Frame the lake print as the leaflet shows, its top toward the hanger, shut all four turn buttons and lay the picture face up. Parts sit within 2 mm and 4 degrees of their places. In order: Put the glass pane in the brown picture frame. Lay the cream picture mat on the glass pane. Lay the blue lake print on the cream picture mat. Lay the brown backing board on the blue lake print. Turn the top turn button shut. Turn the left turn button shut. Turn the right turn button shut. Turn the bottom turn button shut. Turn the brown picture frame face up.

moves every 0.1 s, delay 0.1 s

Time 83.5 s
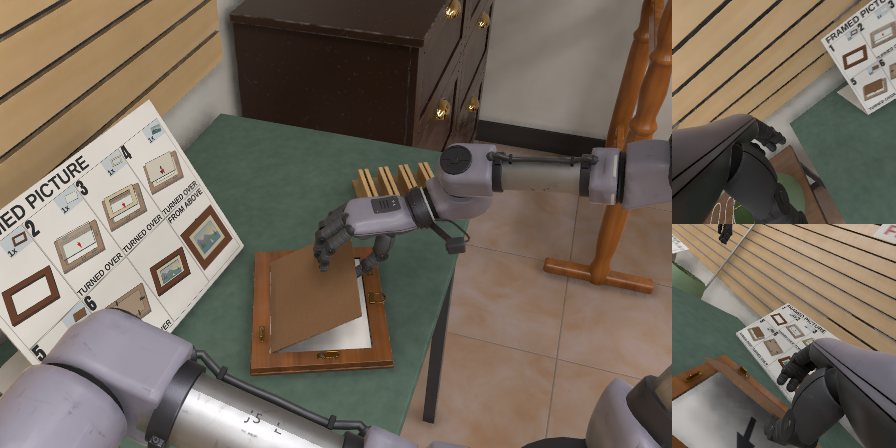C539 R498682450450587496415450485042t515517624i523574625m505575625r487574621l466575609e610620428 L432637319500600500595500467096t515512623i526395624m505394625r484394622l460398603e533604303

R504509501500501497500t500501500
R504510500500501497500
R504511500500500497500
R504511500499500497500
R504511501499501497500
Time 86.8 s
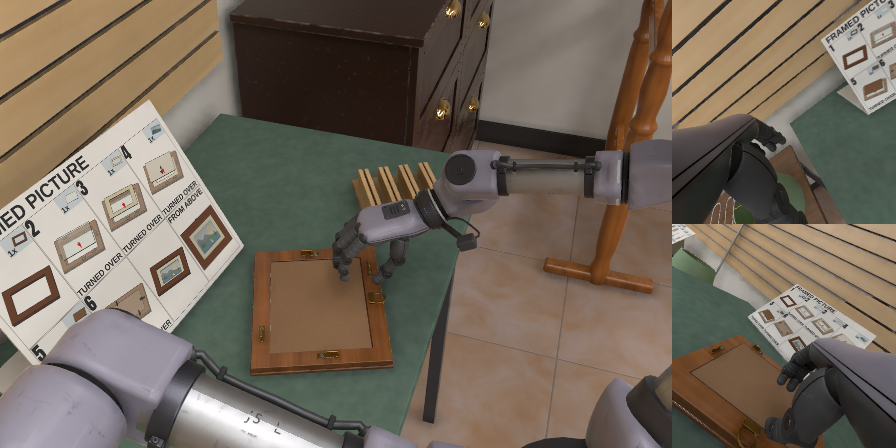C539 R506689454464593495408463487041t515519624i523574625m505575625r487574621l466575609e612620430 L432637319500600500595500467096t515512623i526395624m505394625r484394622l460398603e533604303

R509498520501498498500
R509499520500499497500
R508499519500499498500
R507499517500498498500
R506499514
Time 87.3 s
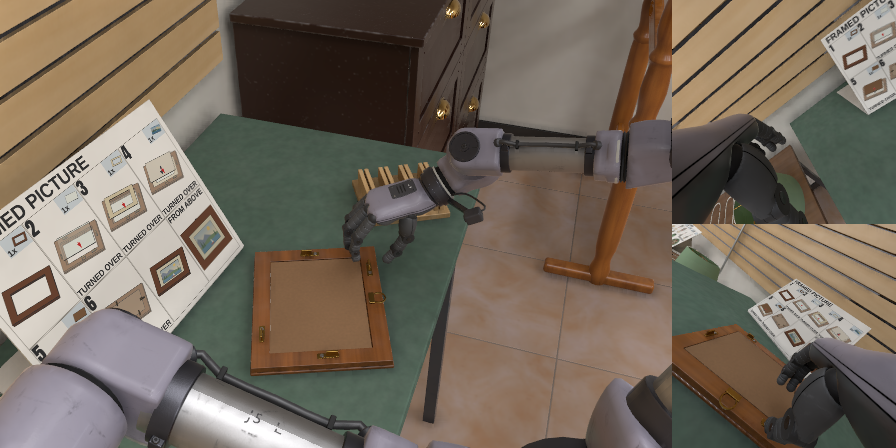C539 R511688465468594495407467484041t515519624i523574625m505575625r487574621l466575609e615619440 L432637319500600500595500467096t515512623i526395624m505394625r484394622l460398603e533604303

R504499510500499499500
R503499507
hold
hold
hold
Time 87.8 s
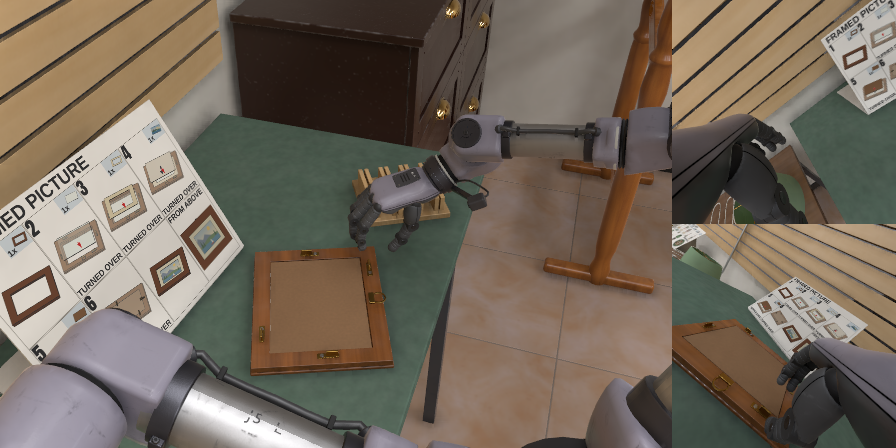C539 R513687471469595494407469482041t515519624i523574625m505575625r487574621l466575609e616618444 L432637319500600500595500467096t515512623i526395624m505394625r484394622l460398603e533604303

R500500500
L500502500
R500499500e502504499 L500504500e500504500
Re504508499 L500507500e500508500
Re505511499 L500510500e500511500
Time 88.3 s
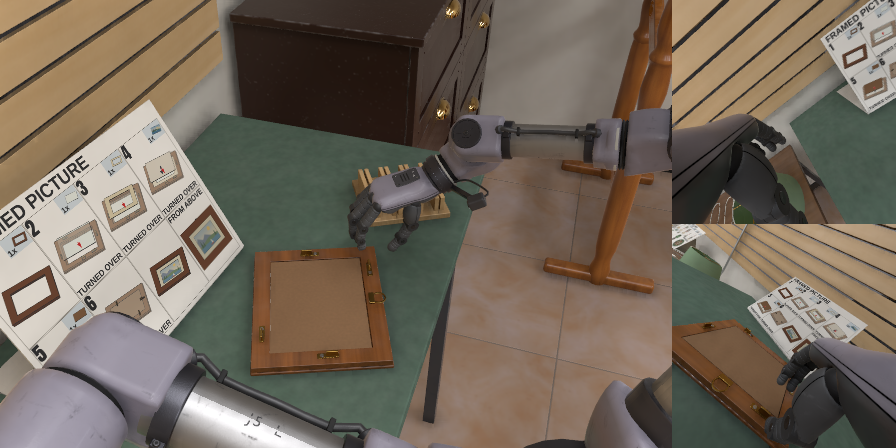C539 R513687470469595494407469482041t515519624i523574625m505575625r487574621l466575609e616619444 L432639319500600500595500467096t515512623i526395624m505394625r484394622l460398603e533605303

Re505513499 L500512500e500513500
Re505515499 L500514500e500515500
Re506517500 L500516500e500517500
Re506518500 L500518500e500518500
Re506519500 L500520500e500520500
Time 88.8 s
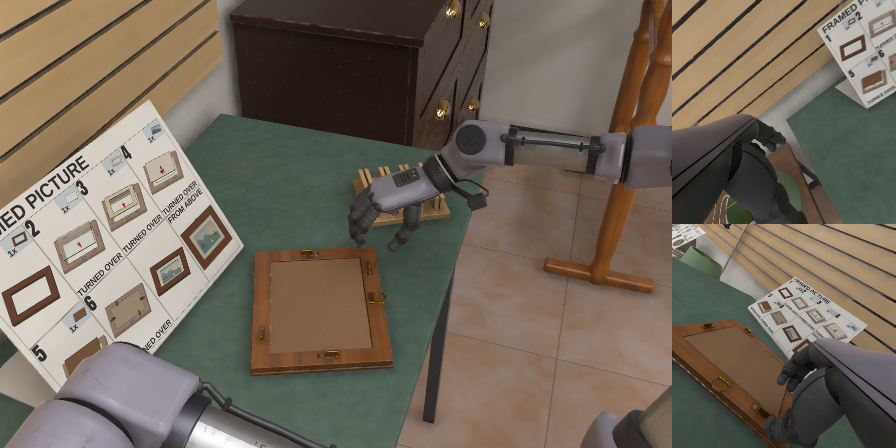C539 R513687470469595494407469482041t515519624i523574625m505575625r487574621l466575609e619626444 L432646319500600500595500467096t515512623i526395624m505394625r484394622l460398603e533612303

Re505520501 L500521500e500520500
Re505520501 L500521500e500521500
Re505520502 L500520500e500521500
Re504520502 L500520500e500521500
Re503519502 L500519500e500520500
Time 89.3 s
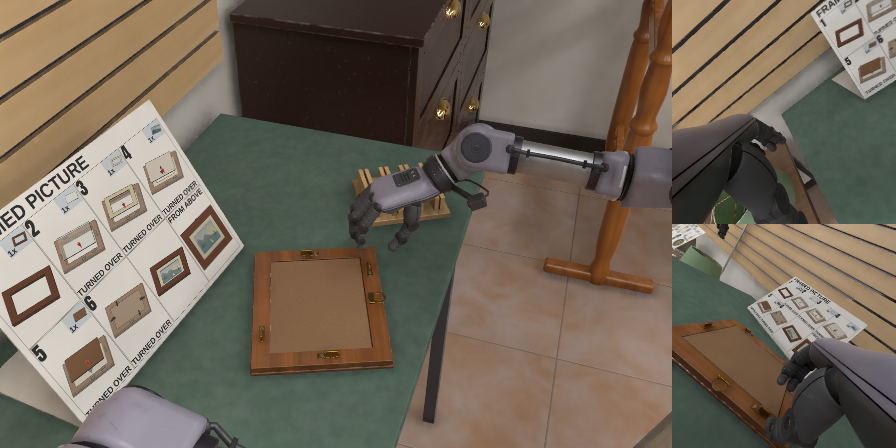C539 R513687470469595494407469482041t515519624i523574625m505575625r487574621l466575609e622637445 L432658319500600500595500467096t515512623i526395624m505394625r484394622l460398603e533624303

Re503518502 L500518500e500519500
Re502516503 L500516500e500517500
Re501514502 L500514500e500515500
R500501500e501511502 L500512500e500512500
Re501509501 L500510500e500509500
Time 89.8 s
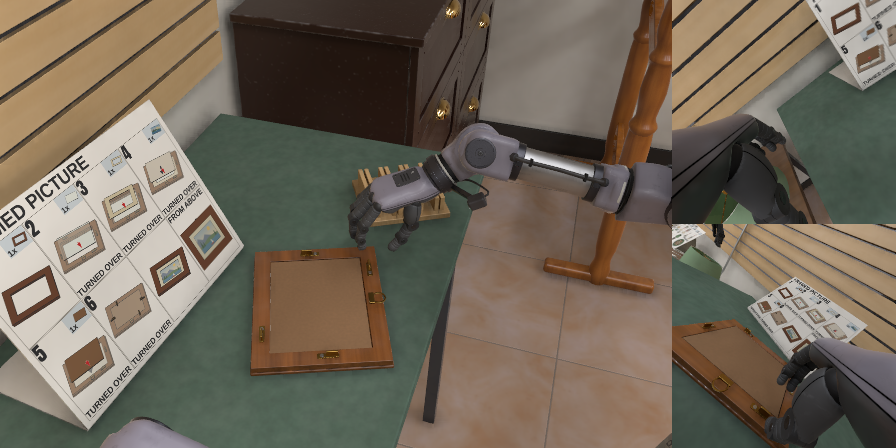C539 R513687470469595494407469482041t515519624i523574625m505575625r487574621l466575609e623647446 L432667319500600500595500467096t515512623i526395624m505394625r484394622l460398603e533634303

L500507500e500506500
L500504500e500504500
hold
hold
hold
hold
